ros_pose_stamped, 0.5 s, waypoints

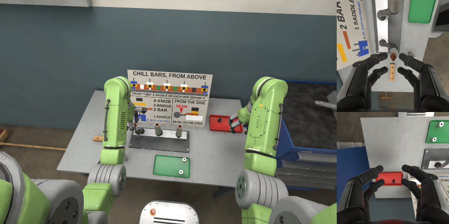R 473 -287 1024, 0 0 -100, -1 100 0, 40, tips 18 -28 147, 18 28 147, -18 28 146, -18 -28 146. L 478 220 982, 0 0 -100, -100 0 0, 24, tips 19 20 147, 18 -20 147, -18 -19 147, -18 19 147. Base. Head 5 55. Camera 105 6 1643, 57 5 -82, 9 -100 0
right_pose: {position: {x: 0.4733, y: -0.2875, z: 1.0239}, orientation: {x: -0.005, y: 1.000, z: 0.000, w: 0.002}}
right_gripper: {position: 0.0401}
right_thumb: {thumb_x: 0.0184, thumb_y: -0.0282, thumb_z: 0.1467}
right_index: {index_x: 0.0184, index_y: 0.0279, index_z: 0.1466}
right_middle: {middle_x: -0.0184, middle_y: 0.0277, middle_z: 0.1463}
right_ring: {ring_x: -0.0184, ring_y: -0.0284, ring_z: 0.1462}
left_pose: {position: {x: 0.4780, y: 0.2203, z: 0.9820}, orientation: {x: -0.707, y: 0.707, z: 0.000, w: 0.002}}
left_gripper: {position: 0.0241}
left_thumb: {thumb_x: 0.0186, thumb_y: 0.0203, thumb_z: 0.1470}
left_index: {index_x: 0.0184, index_y: -0.0198, index_z: 0.1468}
left_middle: {middle_x: -0.0184, middle_y: -0.0195, middle_z: 0.1466}
left_ring: {ring_x: -0.0184, ring_y: 0.0194, ring_z: 0.1466}
base: {forward: 0.0000, left: 0.0000, turn_left: 0.000}
head: {pan: 0.086, tilt: 0.959}

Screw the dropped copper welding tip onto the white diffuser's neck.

right_pose: {position: {x: 0.4732, y: -0.2875, z: 1.0240}, orientation: {x: -0.005, y: 1.000, z: 0.000, w: 0.002}}
right_thumb: {thumb_x: 0.0184, thumb_y: -0.0283, thumb_z: 0.1467}
right_index: {index_x: 0.0184, index_y: 0.0280, index_z: 0.1465}
right_middle: {middle_x: -0.0184, middle_y: 0.0278, middle_z: 0.1462}
right_ring: {ring_x: -0.0184, ring_y: -0.0285, ring_z: 0.1462}
left_pose: {position: {x: 0.4675, y: 0.2181, z: 0.9825}, orientation: {x: -0.885, y: 0.466, z: 0.002, w: 0.002}}
left_gripper: {position: 0.0239}
left_index: {index_x: 0.0184, index_y: -0.0197, index_z: 0.1469}
left_middle: {middle_x: -0.0184, middle_y: -0.0195, middle_z: 0.1468}
left_ring: {ring_x: -0.0184, ring_y: 0.0195, ring_z: 0.1467}
base: {forward: 0.0001, left: 0.0000, turn_left: 0.000}
head: {pan: 0.087, tilt: 0.959}
